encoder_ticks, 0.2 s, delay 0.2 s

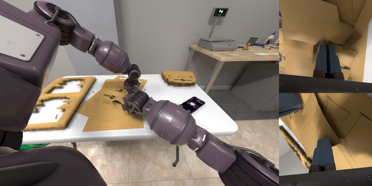R joints 104 4 -68 84 -139 58 -65, 566 363 39, 17 68 -71, -18 -69 -70, 0. L joints -30 129 40 101 97 -58 60, 664 442 21, -4 18 -98, 39 -91 -18, 3. Torso joints 62. Camera 333 58 415, 59 54 -61, 68 -74 0
3228,2094,1277,3001,470,2706,1306,0,1704,3519,2498,3198,3150,1387,2733,3,62

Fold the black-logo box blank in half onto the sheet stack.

3214,2090,1264,2979,475,2689,1294,0,1702,3521,2504,3190,3179,1376,2718,0,62
